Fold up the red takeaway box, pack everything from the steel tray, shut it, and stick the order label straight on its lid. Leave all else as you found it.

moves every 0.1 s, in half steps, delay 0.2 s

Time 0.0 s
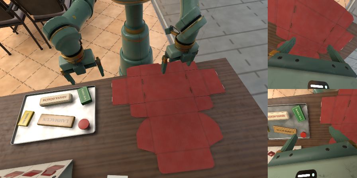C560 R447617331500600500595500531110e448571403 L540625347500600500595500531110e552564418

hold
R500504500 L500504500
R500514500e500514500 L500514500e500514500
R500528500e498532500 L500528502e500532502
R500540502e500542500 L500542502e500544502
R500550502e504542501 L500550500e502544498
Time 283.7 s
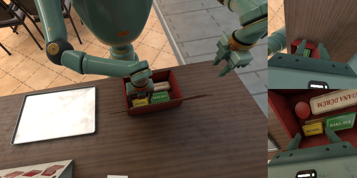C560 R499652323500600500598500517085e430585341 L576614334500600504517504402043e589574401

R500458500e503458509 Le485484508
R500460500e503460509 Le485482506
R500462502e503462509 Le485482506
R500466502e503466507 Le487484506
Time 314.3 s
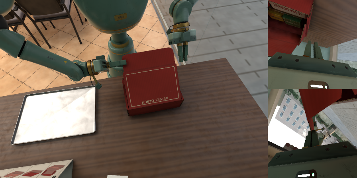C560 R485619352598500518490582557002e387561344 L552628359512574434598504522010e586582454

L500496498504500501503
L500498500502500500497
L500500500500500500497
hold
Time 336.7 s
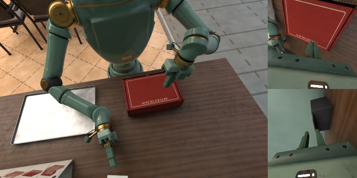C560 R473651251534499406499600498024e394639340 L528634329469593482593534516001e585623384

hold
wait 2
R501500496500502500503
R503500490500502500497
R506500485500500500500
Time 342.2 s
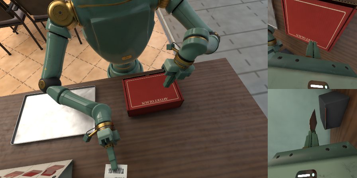C560 R476638249533500406500600500000e395634336 L528634329469593482593534516001e585623384

hold
R500498502 L500498498 B499500500
L501498494 B497500500
R500498502 L501498492 B495500500
L503498490 B493500500
L504500486 B492500500
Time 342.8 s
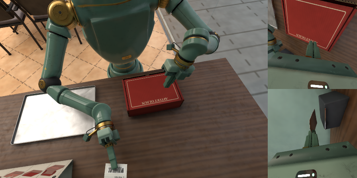C560 R476638251533500406500600500000e394634337 L528634329469593482593534516001e584623385

L505500482 B491500500
L505498481 B489500500
L507498479 B488500500
L507498477 B487500500
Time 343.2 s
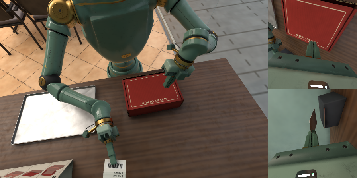C560 R475638254533500406500600500000e393634341 L528634329468593482593534516001e582622387

L508498473e486502488 B486500500
L508498473 B485500500
L508500473 B484500500
L508498473 B484500500
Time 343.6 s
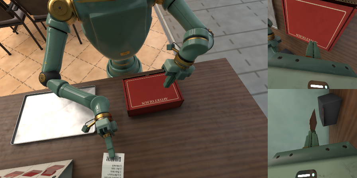C560 R473638260533500406500600500000e391634347 L528634329468593482593534516001e577622390

L510498471 B484500500
L511500469 B484500500
L509498469e480500485 B483500500
L508498471 B483500500
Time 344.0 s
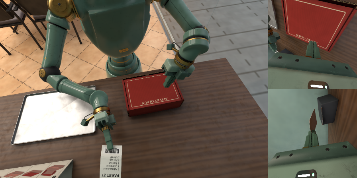C560 R471638267533500406500600500000e389634354 L528634329468593482593534516001e572621394

L508500473 B484500500
L510500471 B485500500
L508500471 B485500500
L508498475 B486500500
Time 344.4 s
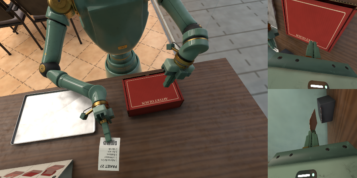C560 R469638274533500406500600500000e387634360 L528634329468593482593534516001e566620397

L507496479 B487500500
L507498479 B488500500
L505500481 B489500500
L504498484e483500489 B491500500
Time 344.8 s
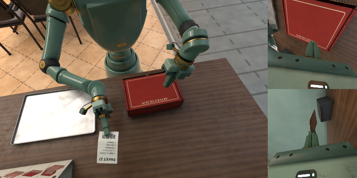C560 R467638279533500406500600500000e385634366 L528634329468593482593534516001e562618400

L504498486 B492500500
L504500488 B494500500
L503498492 B495500500
L501500496
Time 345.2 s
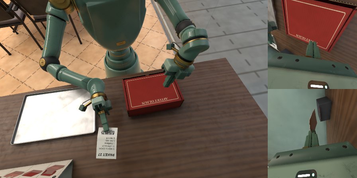C560 R466638282533500406500600500000e384634369 L528633329468593482593534516001e558617401

hold
L500500500
hold
hold
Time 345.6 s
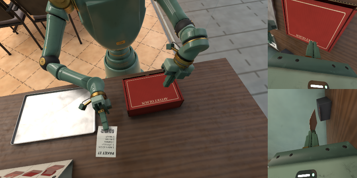C560 R466638283533500406500600500000e384634370 L528634329468593482593534516001e557617402

R503496509
R506494515500498500500
R511490524
R514486530500498500500
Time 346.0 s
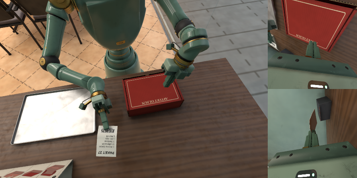C560 R466638284534500406500600500000e384635370 L528634329469593482593534516001e557617402

R519484537500496500500
R518486541500494500500
R520486543
R522486544498496500500
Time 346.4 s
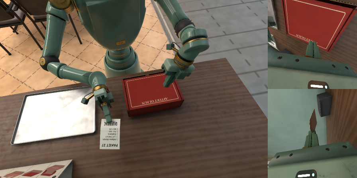C560 R470635292536500407500600500000e383636371 L528634329469593482593534516001e557617402

R522488544500494500500
R522488546500494500500
R524490544500496500500
R526492544500496500500e510508501
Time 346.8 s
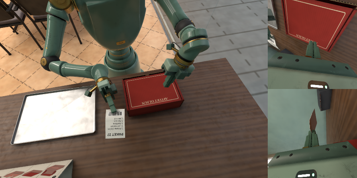C560 R474633302540500408500600500000e383637373 L528634329469593482593534516001e557617402

R526492544500496500500
R524490544500496500500
R526492544500496500500
R528492543500496500500
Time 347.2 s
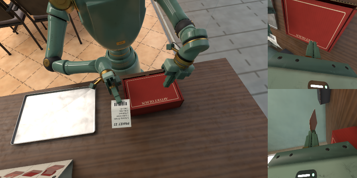C560 R479631311542501409500600501000e386640373 L528634329469593482593534516001e558617402

R530494543502496500500
R530496543502496500500
R530496543500496500500
R530498543500496500500e523510506
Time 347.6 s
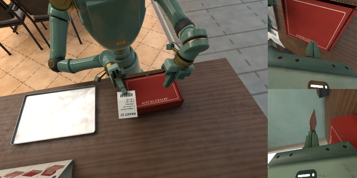C560 R486630320545502411500600502000e390643375 L528634329469593482593534516001e558617402

R530498543500494498500
R532498543502494500500
R536502546502496500500
R536504544502496500500
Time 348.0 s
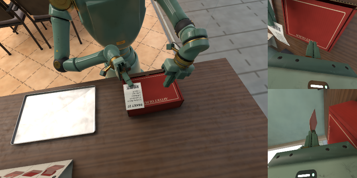C560 R492630330548502413500600502000e396646377 L528634329469593482593534516001e557617402

R534506541502496500500
R533508537502496500500
R532510529504496501500e528508504
R529510523504496501500
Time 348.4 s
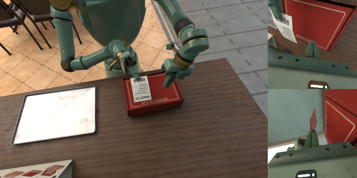C560 R500631339551504414499600504000e403650380 L528634329469593482593534516001e557617402

R524520516504496501500
R519528511504498501500
R511526506504500501500
R508520503
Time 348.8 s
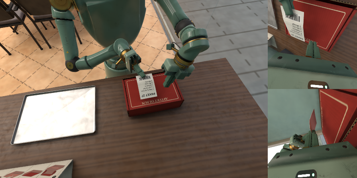C560 R505636342553507415499600507000e407651381 L528634329469593482593534516001e557617402

R504510503502500500500
hold
hold
hold
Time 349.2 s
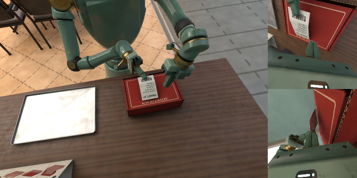C560 R506638342552508415499600509000e408652382 L528634329469593482593534516001e557617402

R500502500 L496500499
L494500499500500498500
R500504500 L490500499
R500506498 L488500496500500498500
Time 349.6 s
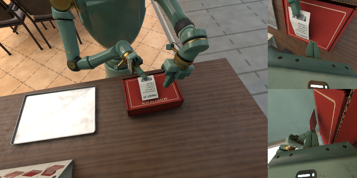C560 R506639342552508415499600509000e408652382 L527634329469593482593534516001e557617401

R500508498 L486500496503500496500
R500508500 L484502496503500496500
R500506502 L482502495501500496500
R500506502502500500500 L482502497501500494500
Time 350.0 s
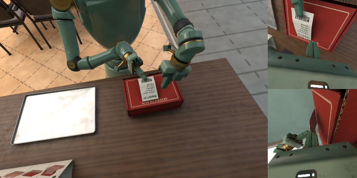C560 R507640342552508415499600509000e408652383 L524634328471594483593532516001e555616400

R498506502504500501500 L484502498
R498504502504500501500 L484502498501498496500
R500504502504500501500 L484504498503500496500
R499504504504500501500 L482504495503500496500
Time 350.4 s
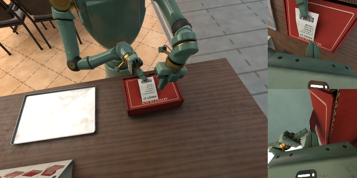C560 R506642342552510415498599511000e407653383 L521635327474595484594528517001e552615398

R499504504504500501500 L484506496501500494500
R499502504506500501500 L484506496501500494500
R499502504506500501500 L484506498503500496500
R500504502504500501500 L486506498503500496500
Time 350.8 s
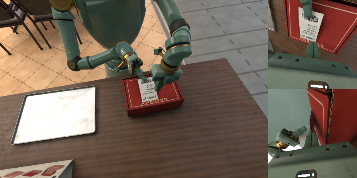C560 R506643343552514416498599514000e408653384 L517637326478596486595524517001e549614396

R500504502504500501500 L486506498501500494500
R500504502504500501500 L486506498501500494500
R500504502504500501500 L488510498503500494500
R500504502506500501500 L488512498503500494500
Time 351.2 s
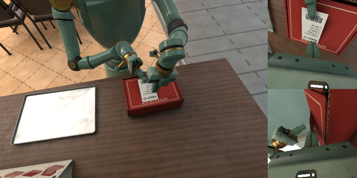C560 R506644343552517416497598518000e408653384 L514638325482597487596521518001e546613395

R500504502506500501500 L486512498501500494500
R499504504504500501500 L486510498501500494500
R500504502504500501500 L488510500503500496500
R500502502504500501500 L490508501503500496500
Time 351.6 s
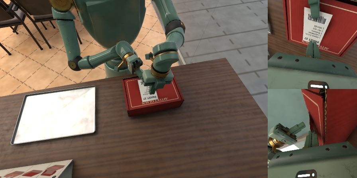C560 R506645343552520417496598521000e408654385 L512641324486598489597516518001e543613394

R500502502 L494506499
R500500502502500500500 L494502499500500498500
R500500500
hold
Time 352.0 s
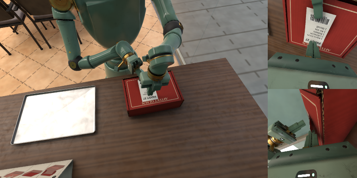C560 R506646343552522417496597524000e408654385 L510643324488599491597514518001e541613393

hold
hold
L500504502
L500508502
L500510500
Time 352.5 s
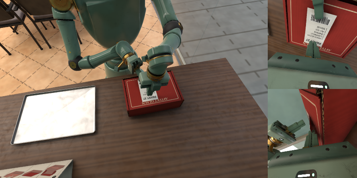C560 R506646343552522418496597524000e408654385 L510643324488599490597514518001e540613393

L500510500
L500512500
L500512500
L500512500
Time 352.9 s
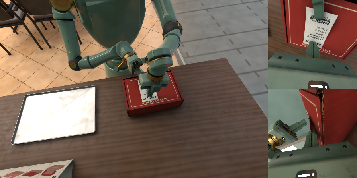C560 R506646343552522418496597524000e408654385 L510645324488599490597514518001e540614394

L500510500
L500508500
L500506500
hold
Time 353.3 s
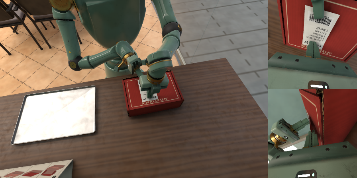C560 R506646343552522418496597524000e408654385 L510648324488599491597514518001e540616394

L500500502
hold
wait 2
L500502500
L500504500
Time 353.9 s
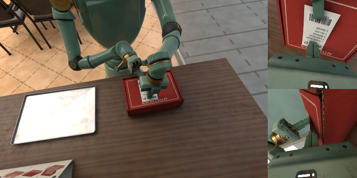C560 R506646343552522418496597524000e408654385 L510648324488599490597514518001e540616394

L500506502
L500506502
hold
hold
L500506502
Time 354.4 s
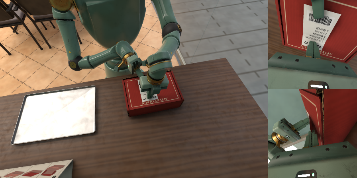C560 R506646343552522418496597524000e408654385 L510649324488599490597514518001e540616394

hold
hold
hold
hold
hold
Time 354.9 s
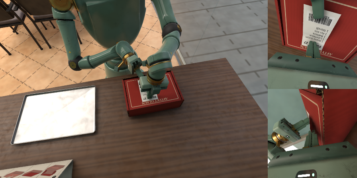C560 R506646343552522418496597524000e408654385 L510649324488599490597514518001e540616394

hold
R500496502500500500509e499496494
R500494502 L500506502
R500494502
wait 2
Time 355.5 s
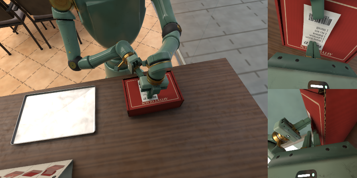C560 R506645343552522418496597524009e409653384 L510649324488599490597514518001e540616394

hold
R497500504
R495498507
R492498513
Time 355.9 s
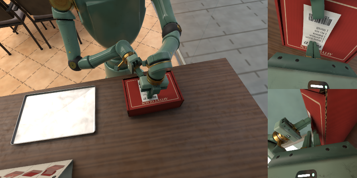C560 R506645344552522418496597524009e408654384 L510649324488599490597514518001e540616394

R489498517
R489498517
R490498515
R489496517
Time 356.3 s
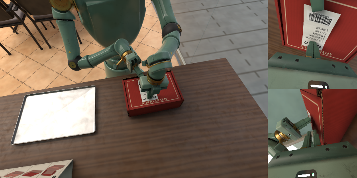C560 R504645346552522418496597524009e407654386 L510649324488599490597514518001e540616394

R489496517
R489496517
R489496519
R489496519
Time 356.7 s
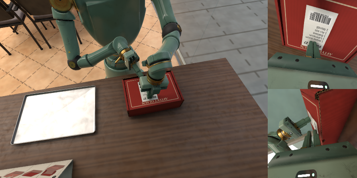C560 R502644350552522418496597524009e405656388 L510649324488599490597514518001e540616394

R489494517
R492494513
R496496512
hold
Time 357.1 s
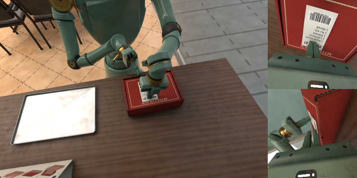C560 R499643354552522418496597524009e404657390 L510649324488599490597514518001e540616394

R500498502
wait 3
L499506504
L499506506
L498506512
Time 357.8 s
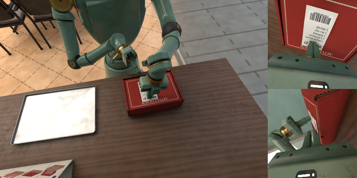C560 R499643354552522418496597524009e404658391 L510649324488599490597514518001e540616395

L498506516
L498506516
L498504514
L498504514502500500500
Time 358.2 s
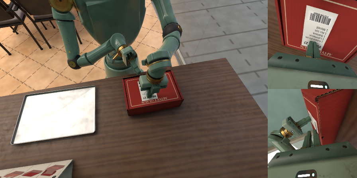C560 R499643354552522418496597524009e404658391 L510649326488599490597514518001e542618396

L498506514
L498506512
L499506510
hold
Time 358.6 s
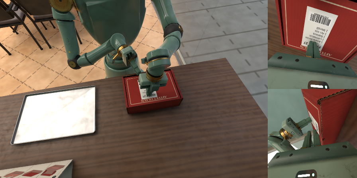C560 R499643354552522418496597524009e404658391 L510649328488599490597514518001e543619396

L497504506
hold
L499504504
hold
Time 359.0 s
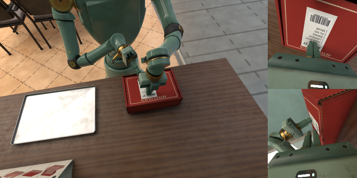C560 R499643354552522418496597524009e404658391 L509649329488599490597513518001e543619397

hold
R494492501502500500503 L499502504502502500500
R488484502504502501509 L497498504
R479476503506502503500e504500501 L497494504
R473472502510504503509 L499490504500502500497
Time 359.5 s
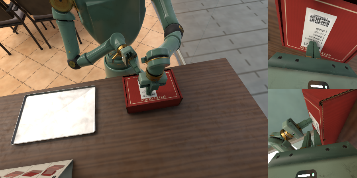C560 R498641354551524418496597525018e404658391 L509649329488599491598513517001e543619396

R464474497513506506500 L499492504500504500500
R457476492517508507509 L497494504
R449480488521508507500 L499496506
R444482486521510509509e517508519 L499496510
